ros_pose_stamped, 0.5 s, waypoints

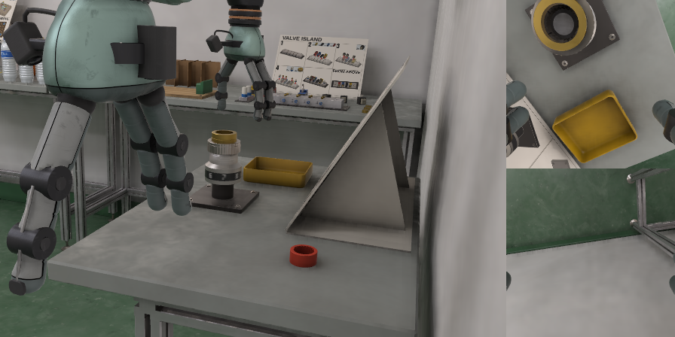R 544 -237 1033, 0 0 -100, 0 100 0, 126, tips 0 -75 146, 12 74 147, -12 74 147. L 355 396 1015, 0 0 -100, -90 43 0, 102, tips 0 60 146, 12 -59 147, -12 -59 147. Base. Camera 761 -515 1170, -37 89 -27, 92 39 4
right_pose: {position: {x: 0.5443, y: -0.2368, z: 1.0334}, orientation: {x: 0.000, y: -1.000, z: 0.001, w: 0.001}}
right_gripper: {position: 0.1261}
right_thumb: {thumb_x: 0.0000, thumb_y: -0.0749, thumb_z: 0.1456}
right_index: {index_x: 0.0115, index_y: 0.0736, index_z: 0.1467}
right_middle: {middle_x: -0.0115, middle_y: 0.0736, middle_z: 0.1467}
left_pose: {position: {x: 0.3555, y: 0.3965, z: 1.0146}, orientation: {x: 0.532, y: -0.847, z: -0.001, w: 0.002}}
left_gripper: {position: 0.1020}
left_thumb: {thumb_x: 0.0000, thumb_y: 0.0600, thumb_z: 0.1459}
left_index: {index_x: 0.0115, index_y: -0.0591, index_z: 0.1468}
left_middle: {middle_x: -0.0115, middle_y: -0.0591, middle_z: 0.1468}
base: {forward: 0.0000, left: 0.0000, turn_left: 0.000}

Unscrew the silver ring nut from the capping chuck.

right_pose: {position: {x: 0.5444, y: -0.2367, z: 1.0334}, orientation: {x: 0.000, y: -1.000, z: 0.001, w: 0.001}}
left_pose: {position: {x: 0.3562, y: 0.3711, z: 1.0208}, orientation: {x: 0.329, y: -0.944, z: -0.001, w: 0.002}}
left_gripper: {position: 0.1016}
left_thumb: {thumb_x: 0.0000, thumb_y: 0.0602, thumb_z: 0.1458}
left_index: {index_x: 0.0115, index_y: -0.0581, index_z: 0.1464}
left_middle: {middle_x: -0.0115, middle_y: -0.0591, middle_z: 0.1458}
base: {forward: -0.0001, left: 0.0001, turn_left: 0.000}
